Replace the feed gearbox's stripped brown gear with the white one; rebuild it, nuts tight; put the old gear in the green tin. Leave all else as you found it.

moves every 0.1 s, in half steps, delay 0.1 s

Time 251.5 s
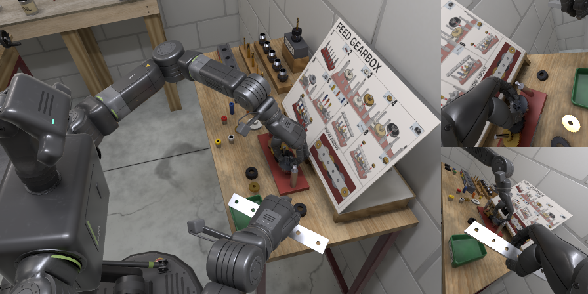C548 R519661339518593532551463578026t515525624i524566625m506567625r490543556l478542551e468640234 L534676391499600499410499544021t515472624i523436624m506437623r490460558l479460552e456635459

L500500498r500499499l500499499
hold
L500498496
Lr500498499l500499499
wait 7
L500496496t502490497m500501500l500500501
L500494496t501495499i500498501m500498501r500502503l501501503
Lt501501500i500495501m500495501r500502505l501502506
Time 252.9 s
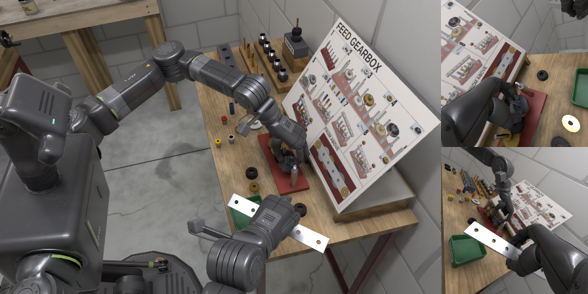C548 R519661339518593532551463578026t515525624i524566625m506567625r490543556l478542551e468640234 L534676391499600500410499544021t514473624i523436624m506437624r490457556l478458551e456635459

Lt501503500m500494501r500502508l501502507
Li501495501m500496501r500501506
Lt500503501i500498501r500500504l500501503
hold
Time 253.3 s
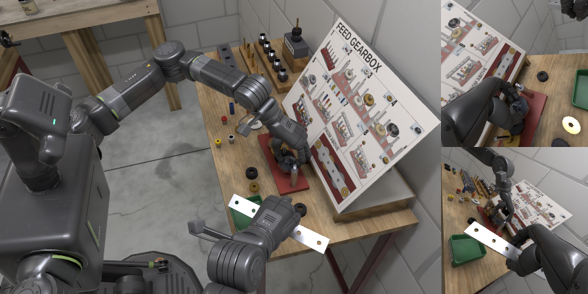C548 R520661339518593532551463578026t515525624i524566625m506567625r490543556l478542551e467640234 L534676391499600500410499544030t515476624i524430625m506431625r490460565l479461559e456634459

Lr500500501
Lt500499500
hold
L498498502t500495500i500504500m500503500
Lt500494500i500506500m500505500
L498500502t500494500i500507500m500505500
L498500502t500499499i500507499m500505500
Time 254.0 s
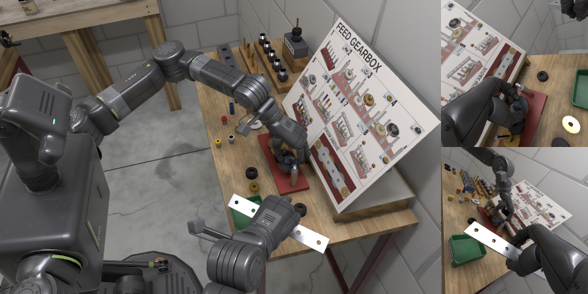C548 R519661339518593532551463578026t515525624i524566625m506567625r490543556l478542551e467640234 L534676391499600500410499544024t515473625i523435626m506434625r490460566l479461559e456634459

Lt500500499i500507499m500505500
Li500506500m500505500
Li500499500m500505500
Lt500498499i500501499m500501499
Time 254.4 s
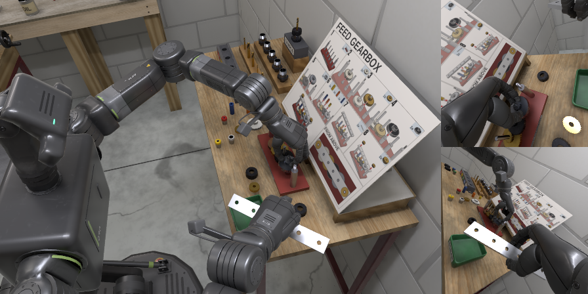C548 R520661339518593532551463578026t515525624i524566625m506567625r490543556l478542551e467640234 L535676391499600500410499544018t515473624i524441626m506439626r490460566l479461559e456634459

Lt500492498i499504498m500503498r500500499l500500499
Lt501488497i499507498m500505497r500500497l501500497
Lt501488497i499507498m500506497
Li499507498m500507497r500500497l501500497
Lr500500497
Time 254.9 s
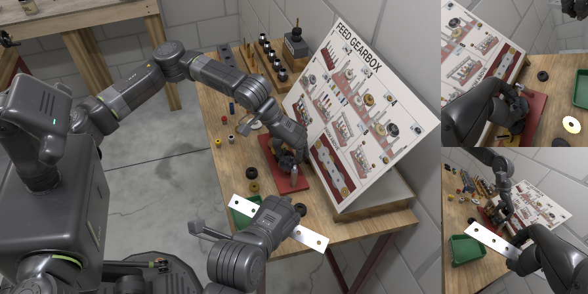C548 R520661339518593532551463578026t515525624i524566625m506567625r490543556l478542551e467640234 L534676391499600500410499544012t515468623i524442625m506440625r490460563l479461557e456634459

Ll500500498
Lr500500497l500500498
Ll500500498
L498496500r500499497l500499498
L498492500
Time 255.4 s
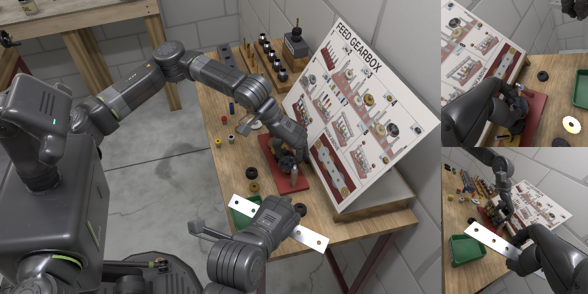C548 R520661339518593532551463578026t515525624i524566625m506567625r490543556l478542551e467640234 L535676391499600500410499544012t515468623i524442625m507440625r491460559l479461554e456634459

L498488500
L498484500r499499499l500499499
L498482500
L498482500
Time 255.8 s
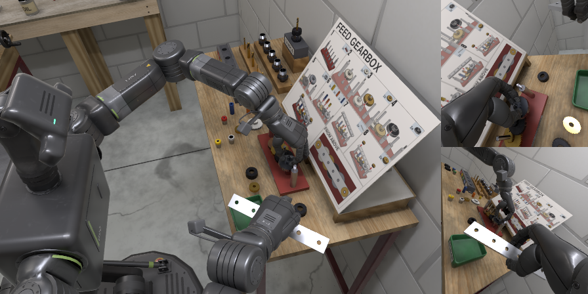C548 R520661339518593532551463578026t515525624i524566625m506567625r490543556l478542551e467640234 L535675391499600500410499544012t515468623i524442625m507441625r491459557l479460552e456634459

L498482500r500499499l500499499
L498480500
L498480500
L496482500
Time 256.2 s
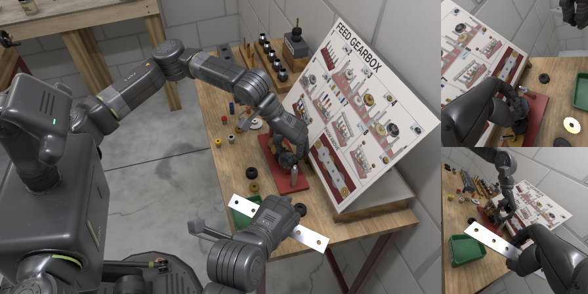C548 R519661339518593532551463578026t515525624i524566625m506567625r490543556l478542551e467640234 L535671391499600500410499544012t515468623i524442625m507441625r490458556l478458551e456633458

L496486500
L496488500
Rt503525492
hold
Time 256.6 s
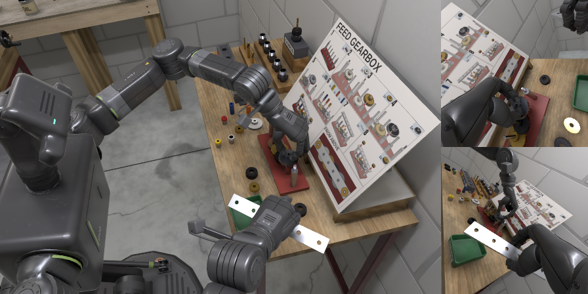C548 R520661339518593532551463578026t515525624i524566625m506567625r490543556l478542551e467640234 L535669391499600500410499544012t515468623i524442625m507441625r490458556l478458551e456632458

hold
L498492500
L498486500
L498480500
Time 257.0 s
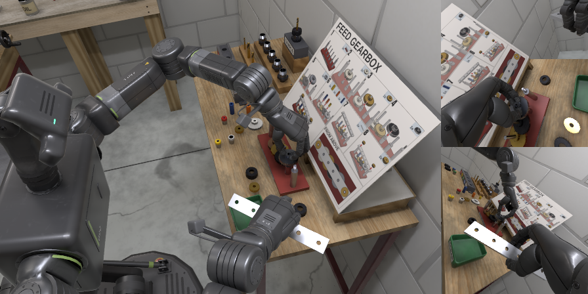C548 R520661339518593532551463578026t515525624i524566625m506567625r490543556l478542551e467640234 L535668391499600500410499544012t515468623i524442625m507441625r490458556l478458551e456631458

L498480502
L498482502
L496484500
L496478500
